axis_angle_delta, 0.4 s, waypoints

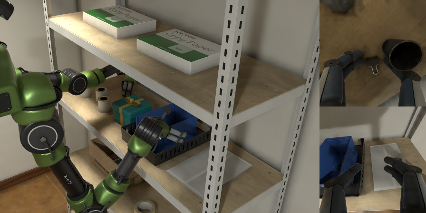R 590 -246 1130, 85 1 -53, 1 -100 0, 52, tips 0 -35 146, 12 34 147, -12 34 147. L 795 382 967, -12 7 -99, 79 61 -6, 49, tips 0 33 145, 12 -33 147, -12 -33 147. Camera -239 -1150 1933, 55 67 -49, 78 -62 3

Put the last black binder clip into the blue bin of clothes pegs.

right position: 0.0 0.1 0.1; rotation: -0.69 0.43 0.58 0.5; thumb: 0.0 0.0 0.0; index: 0.0 0.0 0.0; middle: 0.0 0.0 0.0
left position: -0.1 0.0 -0.1; rotation: -0.39 0.92 -0.06 0.3; gripper: 1.9; thumb: 0.0 -1.5 0.0; index: 0.0 1.7 0.0; middle: 0.0 1.7 0.0
